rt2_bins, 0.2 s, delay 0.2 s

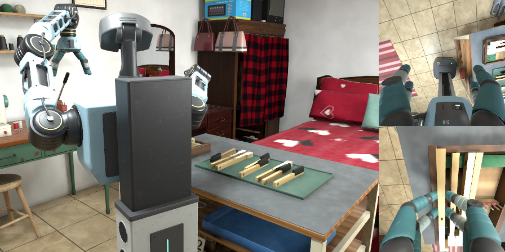R 560 -451 91, 0 0 -100, -98 -20 0, 7, tips 19 -12 131, 19 11 131, -19 11 131, -19 -12 131. L 475 60 429, 0 0 -100, 0 -100 0, 112, tips 19 66 131, 19 -66 131, -19 -66 131, -19 66 131. Base. Camera -874 406 520, 81 -54 -23, -56 -83 0

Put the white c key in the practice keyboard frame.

0 128 128 126 128 128 128 255 128 128 128 128 128 128 128 128 128 128 128 128 128 128 128 128 128 128 0 128 128 128 128 128 128 128 128 128 128 128 128 128 128 128
